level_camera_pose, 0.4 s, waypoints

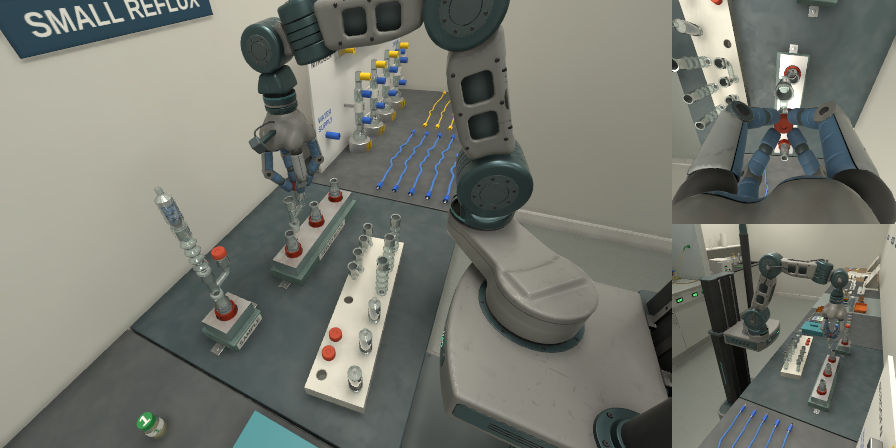R -113 356 554, 1 100 0, -41 0 91, 21, tips 0 -20 156, 20 0 157, 0 19 157, -20 0 157. Base. Camera 604, -5 66 75, 100 7 0
R472589388501600500459500591021t500500500i500500500m500500500r500500500 B500500500

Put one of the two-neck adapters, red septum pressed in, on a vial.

R471589391500600500467500594005t500515493i477500487m500477487r523500487
